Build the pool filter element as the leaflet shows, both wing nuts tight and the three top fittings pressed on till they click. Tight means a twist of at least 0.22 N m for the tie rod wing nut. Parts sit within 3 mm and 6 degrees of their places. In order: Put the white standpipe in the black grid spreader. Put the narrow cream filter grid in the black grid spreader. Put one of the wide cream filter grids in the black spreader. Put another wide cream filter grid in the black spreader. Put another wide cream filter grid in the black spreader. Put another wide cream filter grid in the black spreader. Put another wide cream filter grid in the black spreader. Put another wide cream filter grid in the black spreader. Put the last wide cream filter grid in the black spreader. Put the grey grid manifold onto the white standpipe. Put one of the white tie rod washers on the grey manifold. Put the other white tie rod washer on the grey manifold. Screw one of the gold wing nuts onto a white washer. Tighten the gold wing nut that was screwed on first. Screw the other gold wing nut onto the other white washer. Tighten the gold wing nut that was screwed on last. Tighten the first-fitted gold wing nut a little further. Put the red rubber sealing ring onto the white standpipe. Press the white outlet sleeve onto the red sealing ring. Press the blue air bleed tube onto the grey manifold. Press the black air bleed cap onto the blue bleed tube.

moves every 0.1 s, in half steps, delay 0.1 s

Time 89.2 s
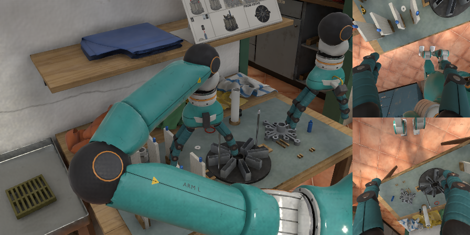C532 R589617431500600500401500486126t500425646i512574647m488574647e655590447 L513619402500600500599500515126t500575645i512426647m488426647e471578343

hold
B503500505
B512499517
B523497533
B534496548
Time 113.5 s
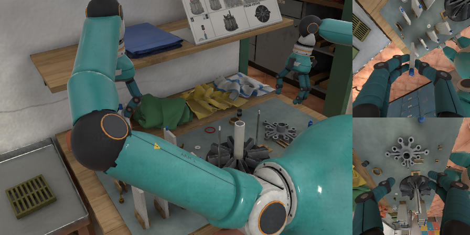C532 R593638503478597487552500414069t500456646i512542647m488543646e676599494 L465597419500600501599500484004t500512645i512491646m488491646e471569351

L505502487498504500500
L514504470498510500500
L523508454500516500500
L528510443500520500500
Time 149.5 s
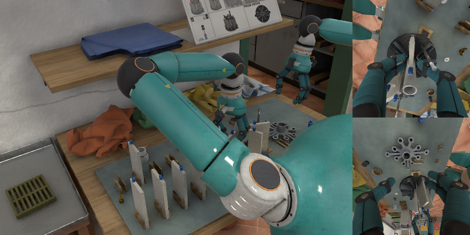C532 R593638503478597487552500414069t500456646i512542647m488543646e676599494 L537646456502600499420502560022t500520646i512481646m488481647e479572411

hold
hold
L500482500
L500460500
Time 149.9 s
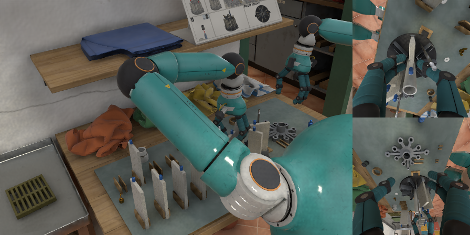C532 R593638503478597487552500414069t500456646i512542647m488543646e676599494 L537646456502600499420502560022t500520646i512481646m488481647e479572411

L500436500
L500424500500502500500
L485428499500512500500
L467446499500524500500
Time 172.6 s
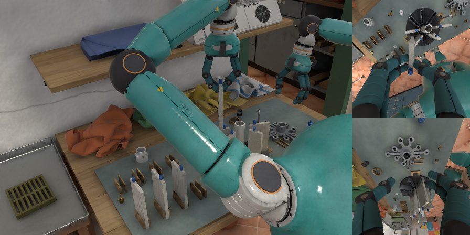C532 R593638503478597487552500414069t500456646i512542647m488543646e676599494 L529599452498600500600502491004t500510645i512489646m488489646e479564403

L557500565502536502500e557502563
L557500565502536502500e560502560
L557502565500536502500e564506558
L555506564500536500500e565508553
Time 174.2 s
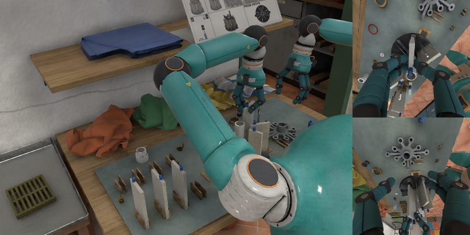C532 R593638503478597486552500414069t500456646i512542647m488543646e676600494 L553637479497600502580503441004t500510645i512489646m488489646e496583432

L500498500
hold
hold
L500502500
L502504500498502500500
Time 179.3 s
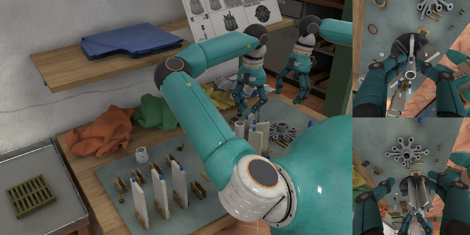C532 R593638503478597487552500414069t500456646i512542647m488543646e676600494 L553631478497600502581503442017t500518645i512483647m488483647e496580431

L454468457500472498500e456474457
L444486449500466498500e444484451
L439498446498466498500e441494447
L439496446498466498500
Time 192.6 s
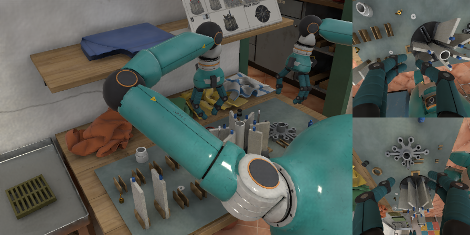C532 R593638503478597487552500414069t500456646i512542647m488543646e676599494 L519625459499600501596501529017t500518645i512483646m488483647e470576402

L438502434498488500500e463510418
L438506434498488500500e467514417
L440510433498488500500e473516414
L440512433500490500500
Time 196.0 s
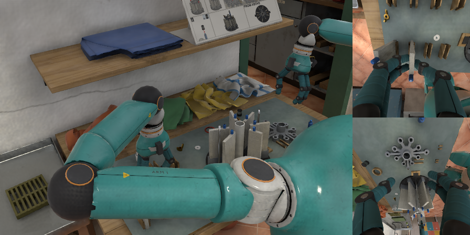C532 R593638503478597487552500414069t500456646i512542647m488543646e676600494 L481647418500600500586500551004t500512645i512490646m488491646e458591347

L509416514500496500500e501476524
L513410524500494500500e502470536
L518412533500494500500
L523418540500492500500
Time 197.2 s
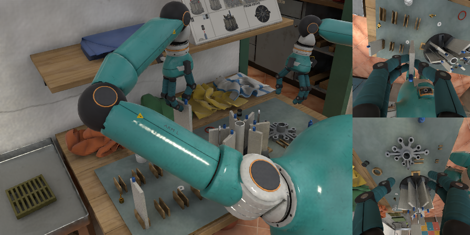C532 R593638503478597487552500414069t500456646i512542647m488543646e676599494 L501608447500600499574501567004t500512645i512490646m488491646e466572386

L556492576500486500500e548484577
L557488573500486500500e551484575
L559488573502486500500e556484569
L559502571502488502500e558490567
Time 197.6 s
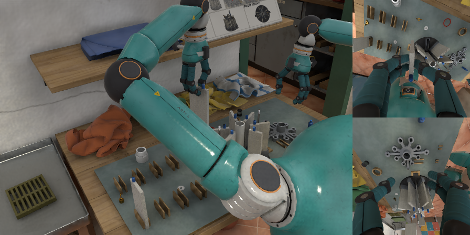C532 R593638503478597487552500414069t500456646i512542647m488543646e676599494 L514606463500600499567501574004t500512645i512490646m488491646e476569403

L557516565500488502500
L554542548498492502500
L545572529497494503500
L529588512
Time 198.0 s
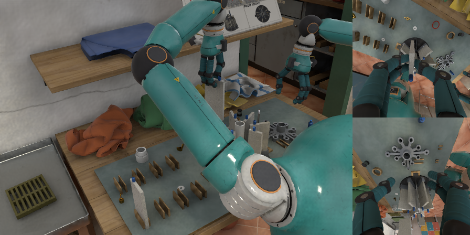C532 R593638503478597487552500414069t500456646i512542647m488543646e676599494 L526610477499600498561502580004t500512645i512490646m488491646e488568417

L515592503
L507582496
L505570495e486522503
L502552498
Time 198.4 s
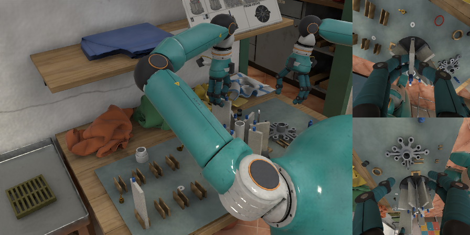C532 R593638503478597487552500414069t500456646i512542647m488543646e676600494 L531628478498600497559503580004t500511645i512490646m488491646e486576421

L502536500
L502518500
L500506498
L500500500
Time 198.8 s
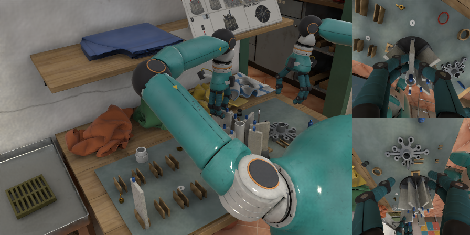C532 R593638503478597487552500414069t500456646i512542647m488543646e676600494 L531637478498600498559503580004t500511645i512490646m488491646e485578422

hold
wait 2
L498502500
L498504500500500498500
L497506503
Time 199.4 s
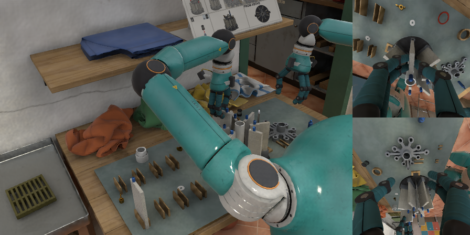C532 R593638503478597487552500414069t500456646i512542647m488543646e676600494 L531637478498600498559503580004t500511645i512490646m488491646e484579422

L497508505499502496500
L498508502
L500508500
L500508500
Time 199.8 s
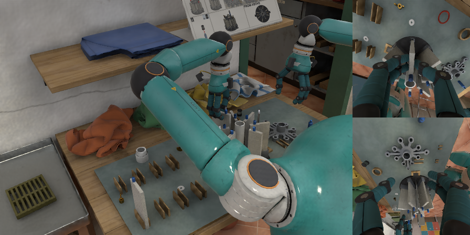C532 R593638503478597487552500414069t500456646i512542647m488543646e676600494 L531639479500600497560502580004t500511645i512490646m488491646e484580422

L500508500
L500506500
L500504500
hold
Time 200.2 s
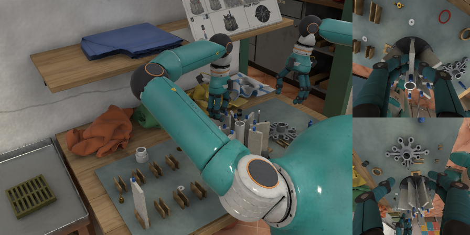C532 R593638503478597487552500414069t500456646i512542647m488543646e676600494 L531641479500600497560502580004t500512645i512490646m488491646e484581422

hold
hold
L500502500
L500506500
L500510500
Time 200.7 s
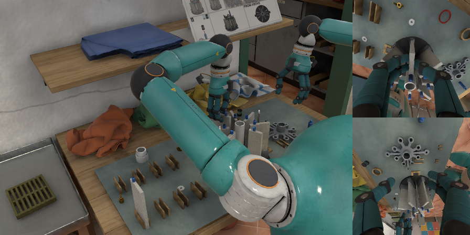C532 R593638503478597487552500414069t500456646i512542647m488543646e676600494 L531641479500600497560502580004t500511645i512490646m488491646e484581422

L500514500
L500514500
L500514500
L500512500
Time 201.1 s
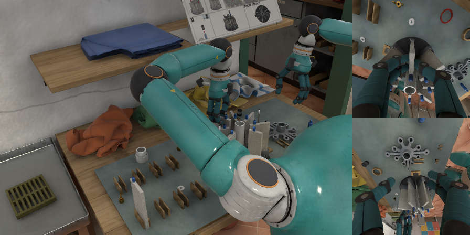C532 R593638503478597487552500414069t500456646i512542647m488543646e676600494 L531644479500600497560502580004t500512645i512490646m488491646e483583423

L500512500
L500508500
L500506500
hold
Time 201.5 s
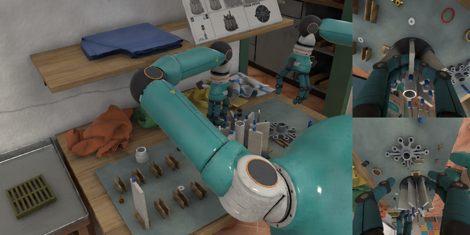C532 R593638503478597487552500414069t500456646i512542647m488543646e676600494 L531646479500600497560502580004t500512645i512490646m488491646e483583423

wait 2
L500500500t500488494i500509496m500510496
Lt500499500i500501500m500501500
Lt500501500i500499500m500499500
Lt500502500i500497500m500497500
Lt500503499i500496499m500496499
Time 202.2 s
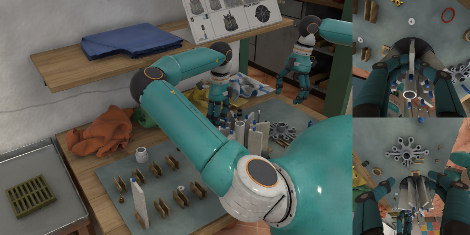C532 R593638503478597487552500414069t500456646i512542647m488543646e676600494 L531646479500600497560502580008t500514645i512489646m488489647e483584423

Lt500503500i500497500
Li500497500m500496500
hold
Lt500501500i500498500
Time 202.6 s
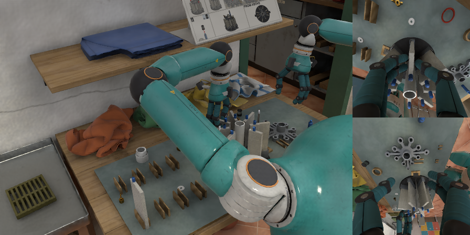C532 R593638503478597487552500414069t500456646i512542647m488543646e676600494 L531646479500600497560502580015t500517645i512485646m488485646e483584423

Lt500501500
Lt500501500m500499500
hold
hold
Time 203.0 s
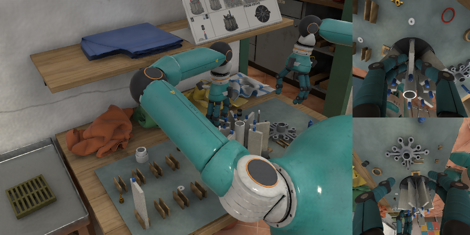C532 R593638503478597487552500414069t500456646i512542647m488543646e676600494 L531646479500600497560502580017t500517645i512484646m488484646e483584423

hold
hold
hold
L500482500
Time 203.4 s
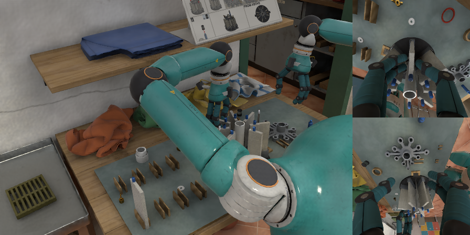C532 R593638503478597487552500414069t500456646i512542647m488543646e676600494 L531646479500600497560502580017t500518645i512484646m488483646e483584423

L500460500
L500436500
L497422497
L484428481500502500500e496464474
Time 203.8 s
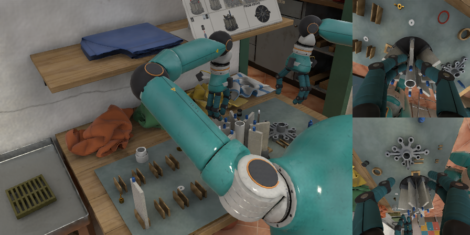C532 R593638503478597487552500414069t500456646i512542647m488543646e676600494 L530634478500600497560502580017t500518645i512484646m488483646e484579421

L469444464500506500500
L455470446500508500500
L447490438500510500500
L443496435502510500500
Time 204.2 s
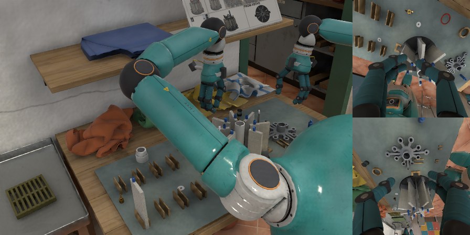C532 R593638503478597486552500414069t500456646i512542647m488543646e676599494 L521626468500600498565502576017t500518645i512484646m488483646e476575410

L445496434502510500500
L444496433500510500500e457502426
L445496434500510500500e462504422
L445498434500510500500e466510421
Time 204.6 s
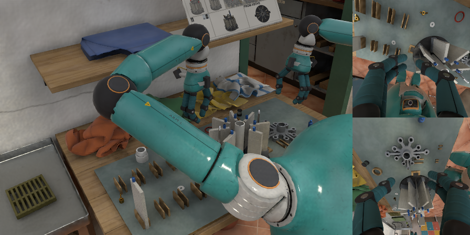C532 R593638503478597487552500414069t500456646i512542647m488543646e676599494 L509625454500600500570500571017t500518645i512484646m488483646e466576393

L445502434500510500500e469514423
L445500434500510502500e474514420
L445504434500510500500e478516419
L443508435498510500500
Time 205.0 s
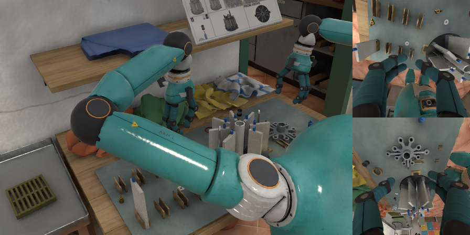C532 R593638503478597486552500414069t500456646i512542647m488543646e676599494 L497626439500600500575500566017t500518645i512484646m488483646e460580375

L443504437500510500500
L445510434498510500500
L445508434500510500500
L443510435500510500500
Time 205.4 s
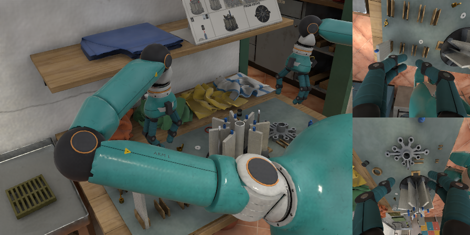C532 R593638503478597486552500414069t500456646i512542647m488543646e676599494 L486627427500600500580500560017t500518645i512484646m488483646e458584362

L443510437498510500500
L445512438498510500500
L448518440500510500500
L461540451500508502500
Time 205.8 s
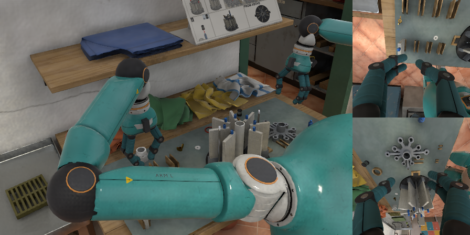C532 R593638503478597486552500414069t500456646i512542647m488543646e676599494 L473631412500600501585499553017t500518645i512484646m488483646e461589339

L474564467
L489568486498502500500e507516476
L495562497e502514491
L498548500e499508496
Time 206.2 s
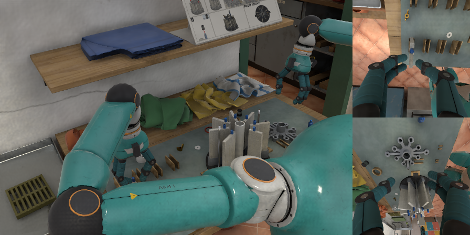C532 R593639503478597486552500414069t500456646i512542647m488543646e676599494 L469643407500600500586500551017t500518645i512484646m488483646e463592333

L502532500
L502516502
L500508500
hold
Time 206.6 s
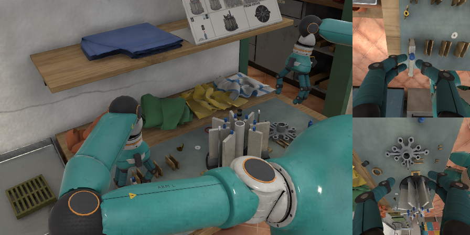C532 R593638503478597487552500414069t500456646i512542647m488543646e676599494 L469649407500600500586500552017t500518645i512484646m488483646e463593333

hold
Lt500496500i500503500m500504500
Lm500505500
Lt500496500i500504500
Lt500496500i500504500m500505500
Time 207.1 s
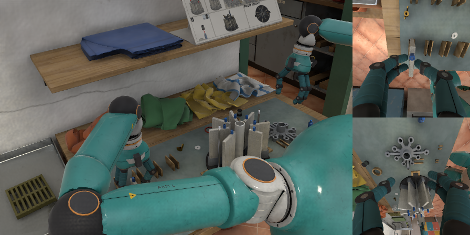C532 R593638503478597487552500414069t500456646i512542647m488543646e676599494 L469649407500600500586500552011t500514645i512486646m488487647e463593333

Lt500496500m500505500
Lt500501500i500504500m500501500
Lt500496498i500502499m500504498
Lt500486493i500509496m500511495
Lt500477488i500515493m500517492
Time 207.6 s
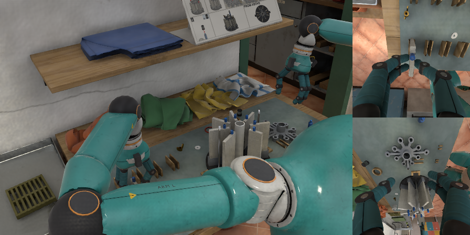C532 R593638503478597487552500414069t500456646i512542647m488543646e676599494 L469649407500600500586500552007t500513645i512489646m488489646e463593333

Lt500476487i500517492m500518491
hold
L500496500m500519491
L500480500
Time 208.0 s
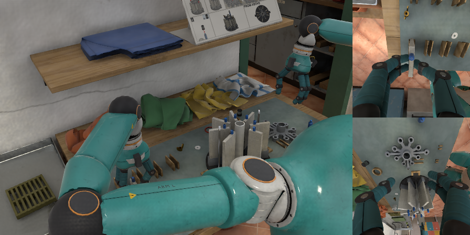C532 R593638503478597487552500414069t500456646i512542647m488543646e676599494 L469649407500600500586500552004t500511644i512489646m488490646e463593333

L502460502
L513440505500502500500
L527426510
L547428516500504500500
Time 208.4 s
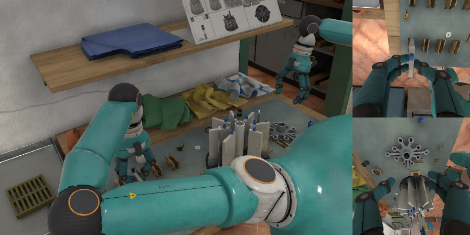C532 R593638503478597487552500414069t500456646i512542647m488543646e676599494 L471639408500600500586500551004t500511644i512489646m488490646e462592334

L561438523500508500500
L568446528500508500500
L572452529500508498500
L576458530500510498500e494464567
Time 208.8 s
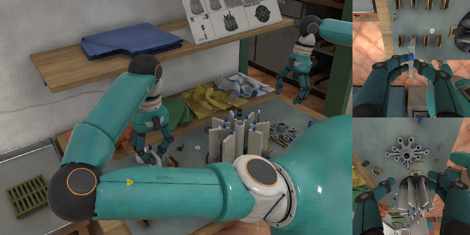C532 R593638503478597487552500414069t500456646i512542647m488543646e676599494 L484625413499600500588500547004t500511644i512489646m488490646e460588344

L579460534500510498500e500460572
L577462534500510500500e506460574
L577464534500510500500e511462577
L577462534500510498500e517460576
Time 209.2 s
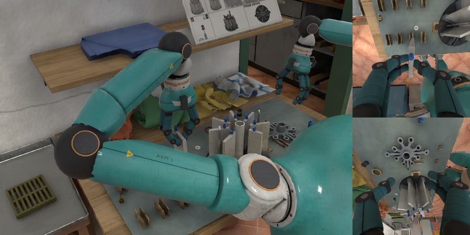C532 R593638503478597486552500414069t500456646i512542647m488543646e676600494 L503616421499600500592501539004t500511644i512489646m488490646e460578364

L577464534500510498500e521460577
L575466535500510500500e527460576
L576468536500510500500e535460574
L579474542500512500500e540464577
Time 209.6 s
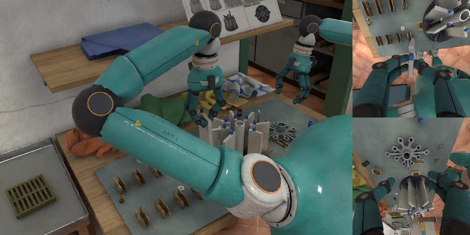C532 R593638503478597487552500414069t500456646i512542647m488543646e676599494 L518609428499600500595501533004t500511644i512489646m488490646e465571376

L578480546500512500500e546466578
L577490551500512500500e550472579
L575498553500514502500e554478578
L574506555500514502500e558484575
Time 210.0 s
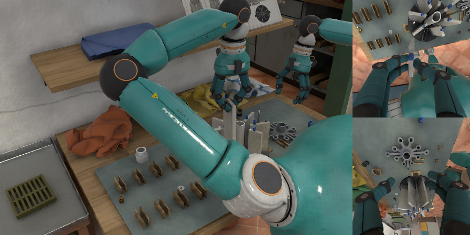C532 R593638503478597487552500414069t500456646i512542647m488543646e676599494 L537606439498600499597502522004t500511644i512489646m488490646e478563398

L567516553500514502500
L547544539500510502500t500478488i500518491
L526572525
L507586513502502500500
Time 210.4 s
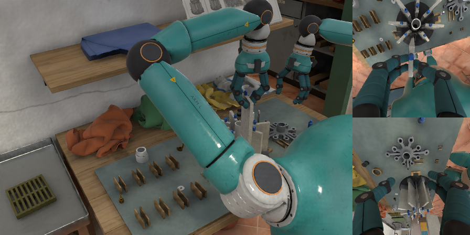C532 R593638503478597487552500414069t500456646i512542647m488543646e676599494 L548615448496600499599504515004t500511644i512489646m488490646e486564411

L500588508e488530519
L501578506e491526514
L501568504e493524514
L500552502
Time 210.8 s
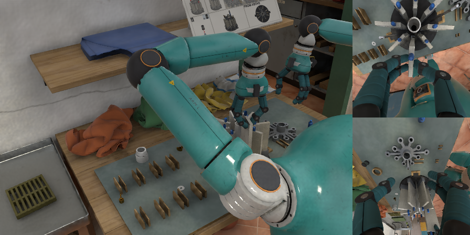C532 R593638503478597486552500414069t500456646i512542647m488543646e676599494 L548630449496600500599504515004t500511644i512490646m488490646e484569414

L498534502
L498518502
hold
hold
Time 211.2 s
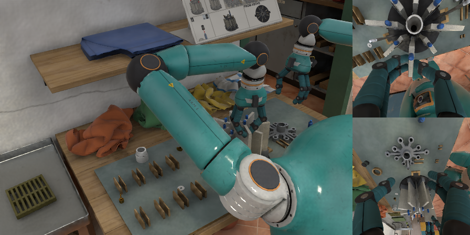C532 R593638503478597487552500414069t500456646i512542647m488543646e676599494 L548637450497600500599503515004t500511644i512490646m488490646e483572416

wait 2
L500502500
L500504500
L502508500500502500500
L502510502
L500510502
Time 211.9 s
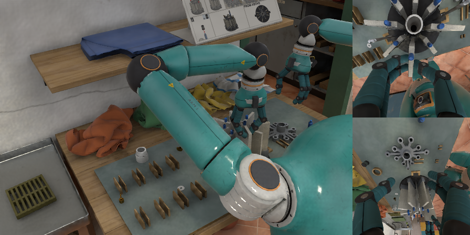C532 R593638503478597487552500414069t500456646i512542647m488543646e676599494 L548638450497600500599503514004t500511644i512490646m488490646e483573417

L500510502
L500508500
L500506500
L500504500
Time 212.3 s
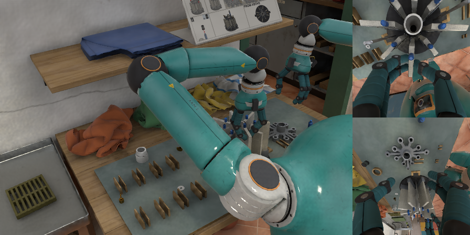C532 R593638503478597487552500414069t500456646i512542647m488543646e676599494 L548640450496600500599504514004t500511644i512490646m488490646e483574417

L500504500
hold
hold
hold
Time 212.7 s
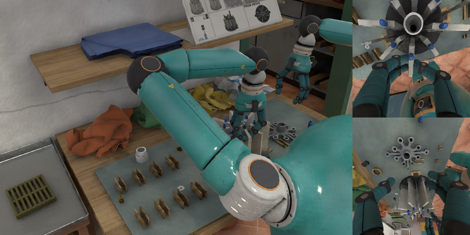C532 R593638503478597487552500414069t500456646i512542647m488543646e676599494 L548641450497600500599503514004t500511644i512490646m488490646e483574417

L500502500
L500506500
L500512500
L500514500
L500514500
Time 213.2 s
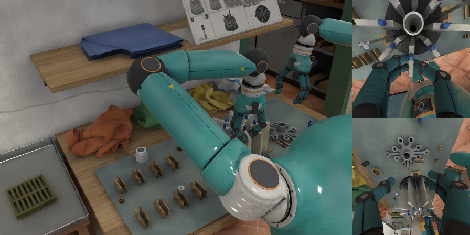C532 R593638503478597487552500414069t500456646i512542647m488543646e676599494 L548643450497600500599503514004t500511644i512490646m488490646e483575418

L500514500
L500514500
L500510500t500479489
L500508500
